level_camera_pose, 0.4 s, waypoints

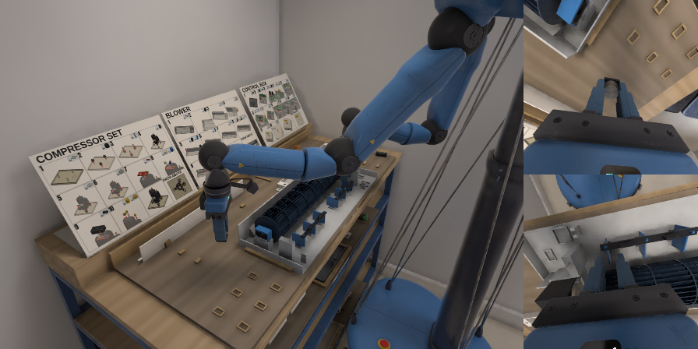R 309 579 1098, 0 100 -1, -57 -1 -82, 24. L -118 536 702, 0 100 0, -8 0 -100, 25. Base. Camera 666, -1 46 89, 100 2 0
R577645524500600499443499418024 L470634425500600500492500400025 B500500500

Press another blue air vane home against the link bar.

R578651526500600499443500418024 L470634425499600500492500400000 B500501500
